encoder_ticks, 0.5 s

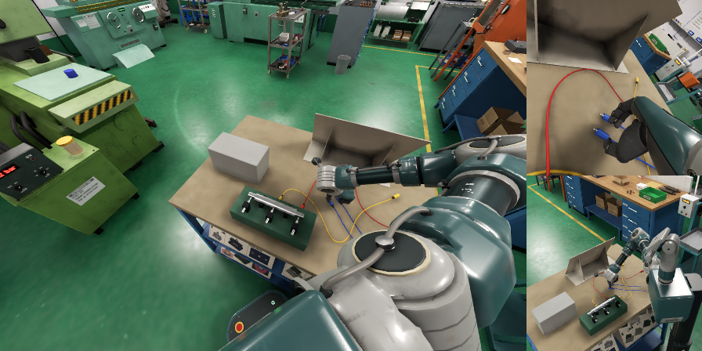R joints 44 88 -88 114 42 -81 148, 293 -484 46, 1 1 -100, -22 -98 -2, 29, tips 15 25 124, 24 70 125, 6 69 125, -10 40 66, -22 39 59. Torso joints 821. Base. Head -30 52. Camera 116 -44 686, 53 -30 -79, -50 -87 0
2554,3044,1045,3349,2531,1126,3730,29,15,25,124,24,70,125,6,69,125,-10,40,66,-22,39,59,821,0,0,2048,1707,2640

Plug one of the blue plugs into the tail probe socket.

2541,3031,1037,3336,2512,1144,3731,26,15,26,124,24,67,125,6,68,125,-10,40,66,-21,39,58,821,0,0,2048,1709,2640
